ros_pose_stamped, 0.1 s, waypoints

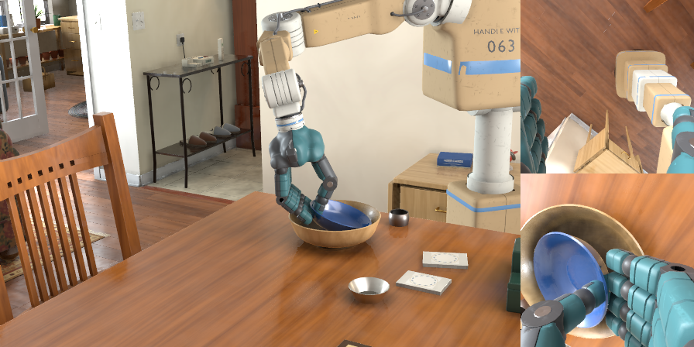R 349 -627 81, 8 20 -98, -33 -92 -22, 0, tips 0 -13 179, 43 9 183, 14 9 183, -14 9 183, -43 9 183. L 283 335 435, 0 1 -100, 0 -100 -1, 156, tips 0 97 180, 43 -93 183, 14 -93 183, -14 -93 183, -43 -93 183. Camera 1868 -1067 641, -93 20 -29, 22 97 -4
right_pose: {position: {x: 0.3490, y: -0.6268, z: 0.0805}, orientation: {x: -0.979, y: 0.170, z: -0.024, w: 0.108}}
right_gripper: {position: 0.0000}
right_thumb: {thumb_x: 0.0000, thumb_y: -0.0126, thumb_z: 0.1794}
right_index: {index_x: 0.0427, index_y: 0.0093, index_z: 0.1830}
right_middle: {middle_x: 0.0142, middle_y: 0.0094, middle_z: 0.1830}
right_ring: {ring_x: -0.0142, ring_y: 0.0093, ring_z: 0.1830}
right_little: {little_x: -0.0427, little_y: 0.0093, little_z: 0.1830}
left_pose: {position: {x: 0.2831, y: 0.3347, z: 0.4346}, orientation: {x: -1.000, y: 0.001, z: 0.000, w: 0.003}}
left_gripper: {position: 0.1564}
left_thumb: {thumb_x: 0.0000, thumb_y: 0.0966, thumb_z: 0.1802}
left_index: {index_x: 0.0427, index_y: -0.0934, index_z: 0.1834}
left_middle: {middle_x: 0.0142, middle_y: -0.0934, middle_z: 0.1834}
left_ring: {ring_x: -0.0142, ring_y: -0.0934, ring_z: 0.1834}
left_little: {little_x: -0.0427, little_y: -0.0934, little_z: 0.1834}

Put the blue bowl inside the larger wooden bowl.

right_pose: {position: {x: 0.3486, y: -0.6270, z: 0.0722}, orientation: {x: -0.979, y: 0.170, z: -0.025, w: 0.108}}
right_thumb: {thumb_x: 0.0000, thumb_y: 0.0027, thumb_z: 0.1711}
right_index: {index_x: 0.0427, index_y: 0.0019, index_z: 0.1801}
right_middle: {middle_x: 0.0142, middle_y: 0.0020, middle_z: 0.1802}
right_ring: {ring_x: -0.0142, ring_y: 0.0020, ring_z: 0.1802}
right_little: {little_x: -0.0427, little_y: 0.0019, little_z: 0.1801}
left_pose: {position: {x: 0.2835, y: 0.3354, z: 0.4345}, orientation: {x: -1.000, y: 0.001, z: 0.000, w: 0.002}}
